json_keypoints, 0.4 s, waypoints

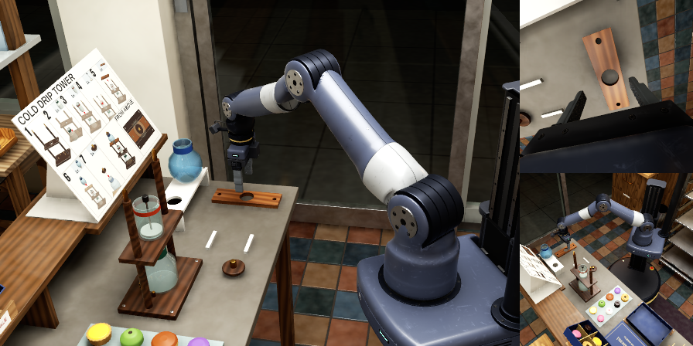R 283 -582 76, 2 -1 -100, -51 -86 -1, 82. Base. Camera 583 888 1031, -19 -82 -53, -96 27 -7
{"arm": {"points": [280.7, -581.0, 196.4, 309.1, -537.9, 76.7, 257.6, -625.7, 76.2]}, "base": [0.0, 0.0, 0.000]}

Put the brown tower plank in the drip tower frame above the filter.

{"arm": {"points": [277.6, -588.5, 189.6, 303.5, -544.7, 69.6, 252.5, -632.8, 69.6]}, "base": [-0.2, 0.1, 0.000]}
